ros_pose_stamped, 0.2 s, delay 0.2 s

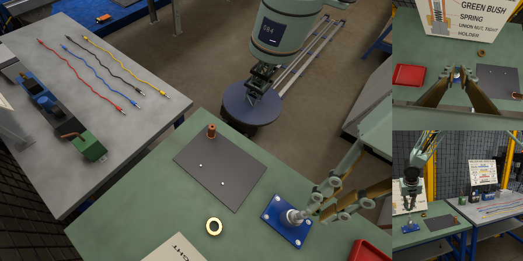R 868 479 178, 48 -1 -88, -2 -100 0, 17. Camera 1090 322 588, -40 -34 -85, -66 75 0
pose: {position: {x: 0.8682, y: 0.4786, z: 0.1776}, orientation: {x: 0.969, y: -0.008, z: 0.245, w: 0.002}}
gripper: {position: 0.0170}

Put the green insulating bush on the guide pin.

pose: {position: {x: 0.8683, y: 0.4793, z: 0.1608}, orientation: {x: 0.970, y: -0.008, z: 0.241, w: 0.003}}
gripper: {position: 0.0130}
